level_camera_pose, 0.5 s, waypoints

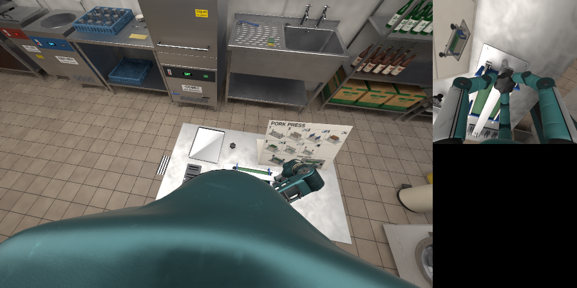R 338 722 199, -1 100 0, -29 -1 -96, 33, tips 0 -24 152, 21 12 152, -22 13 152. Base. Camera 865, 0 88 48, 100 0 0
R584681300499600500471499404033t500500500i500500500m500500500 B500500500

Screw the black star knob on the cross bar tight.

R584681300500600500432500427019t500506498i493496497m508495497
